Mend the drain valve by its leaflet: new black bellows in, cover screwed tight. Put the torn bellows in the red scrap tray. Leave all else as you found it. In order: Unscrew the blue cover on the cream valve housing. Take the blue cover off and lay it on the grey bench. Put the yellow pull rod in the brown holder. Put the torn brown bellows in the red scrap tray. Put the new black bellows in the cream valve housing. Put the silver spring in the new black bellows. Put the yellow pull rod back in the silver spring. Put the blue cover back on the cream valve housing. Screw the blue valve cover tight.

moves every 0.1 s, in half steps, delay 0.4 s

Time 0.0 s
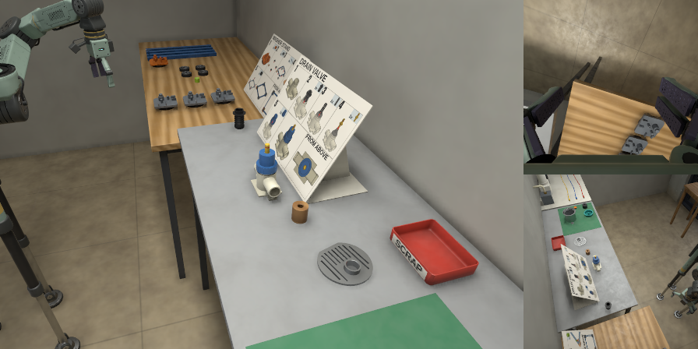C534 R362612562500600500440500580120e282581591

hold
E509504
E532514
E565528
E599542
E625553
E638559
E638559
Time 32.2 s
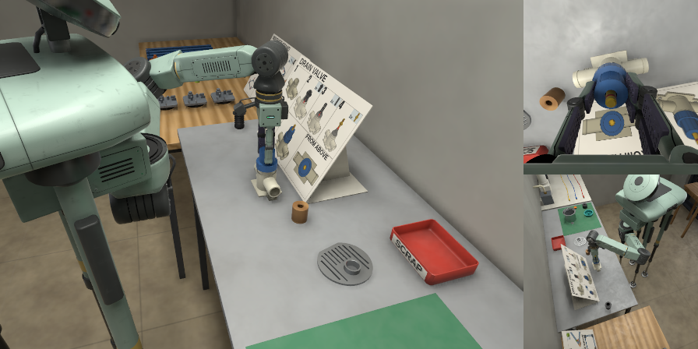C534 R502620461500600500490500599041e418583487

R500500500500420500500e485456479
R500500500500404500500
R500500500500394500500e490466482
R500500500500392500500e499494497
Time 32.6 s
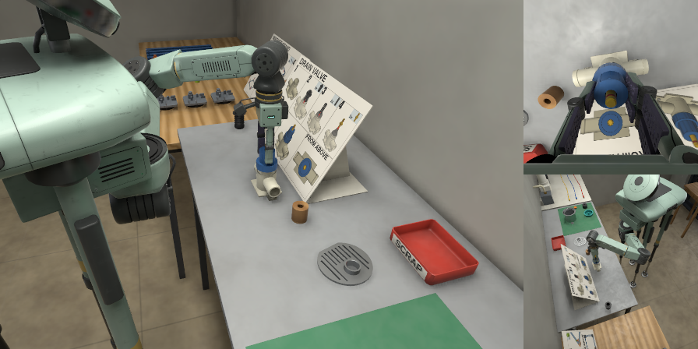C534 R502620461500600500483500598040e418582486

R500500500500396500500e501498498
R500500500500394500500e500500500
R500500500500392500500e502506504
R500500500500392500500e500500500
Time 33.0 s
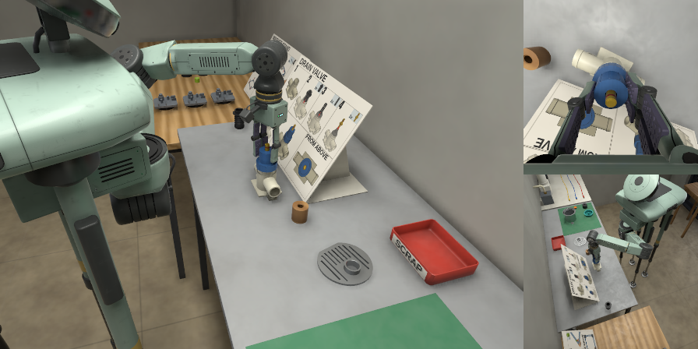C534 R502620461500600500426500567040e415574482

R500500500500392500500e500500500
R500500500500392500500e499494497
R500500500500394500500e501496498
R500500500500394500500e502506504
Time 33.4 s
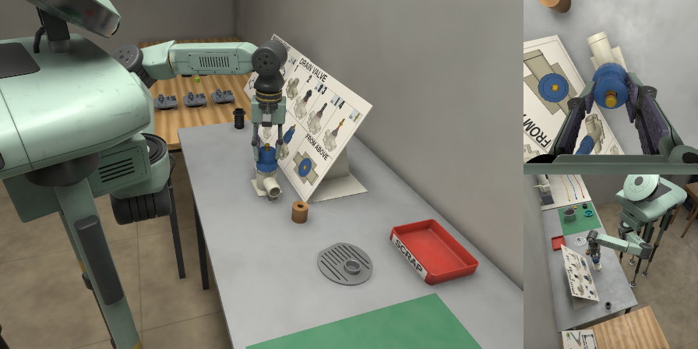C534 R502620461500600500400500497040e415574482

R500500500500394500500e500502500
R500500500500392500500e499496497
R500500500500392500500e498498499
R500500500500394500500e500500500
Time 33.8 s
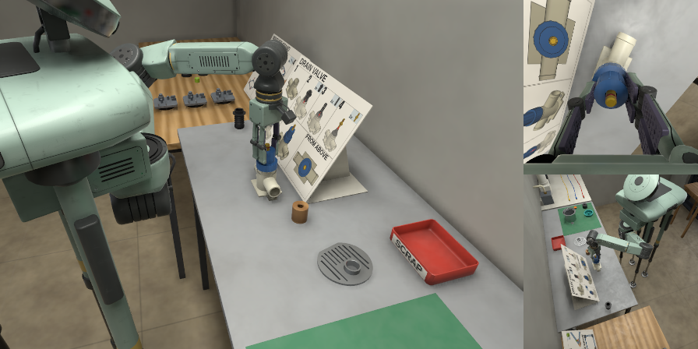C534 R502620462500600500431500428040e415573482

R500500500500394500500e502502501
R501500498500396500500e502502501
R501500498500396500500e500498500
R501500498500394500500e502500501
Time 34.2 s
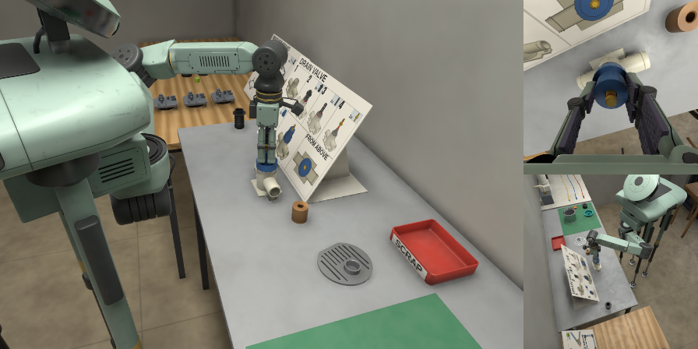C534 R502620462500600500492500400040e415573482

R500498500500394500500e499502502
R500498500500394500500e498494496
R500494500500412500500e499496497
R500492500500432500500e501504503
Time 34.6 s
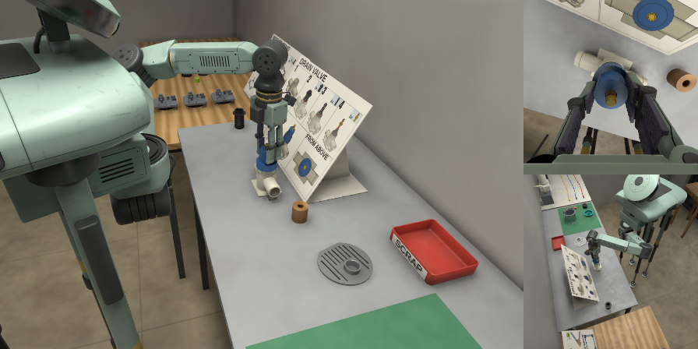C534 R502620462499600500571500429040e415573482

R502496501500460500500e502504504
R500500500500484500500
hold
hold
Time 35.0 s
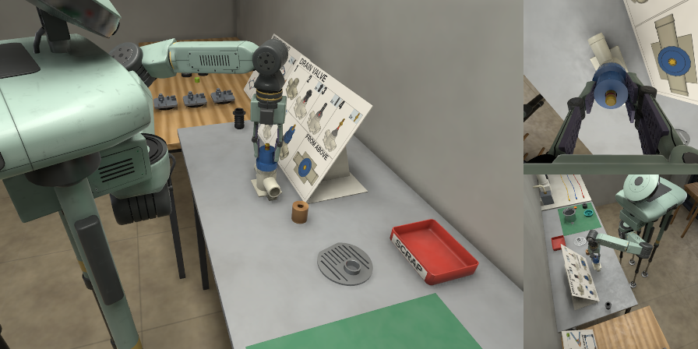C534 R502619461499600500600500494040e415573482

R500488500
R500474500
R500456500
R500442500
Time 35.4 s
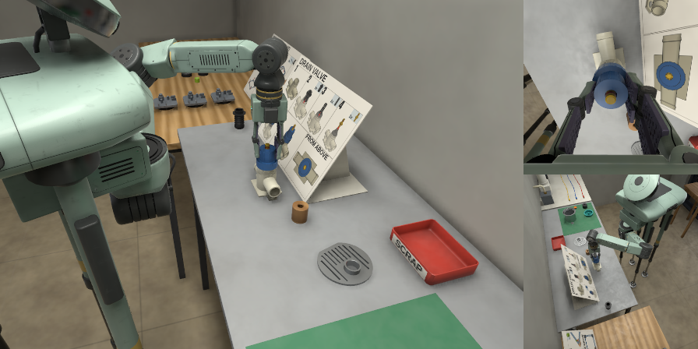C534 R502619461500600500599500512040e415573482

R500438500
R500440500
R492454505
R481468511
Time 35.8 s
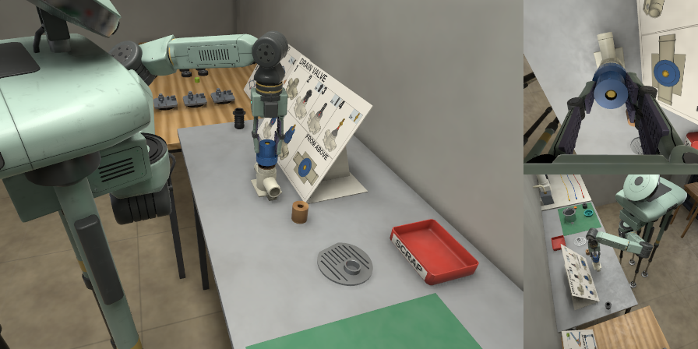C534 R502615461500600500599500512041e415571481

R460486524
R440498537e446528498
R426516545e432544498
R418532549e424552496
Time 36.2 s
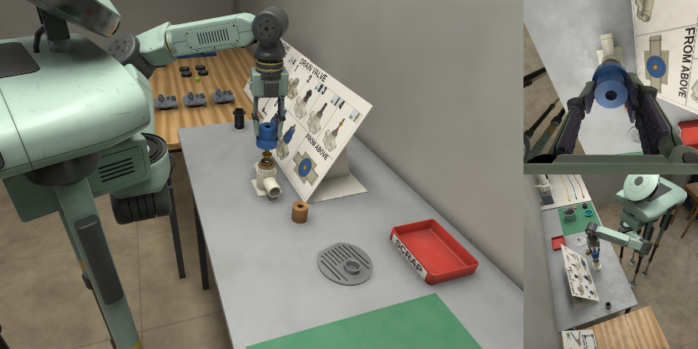C534 R501602462500600500599500512041e416566478

R422552547e417542481
R432566542e420528469
R445578533
R455588528e443532477
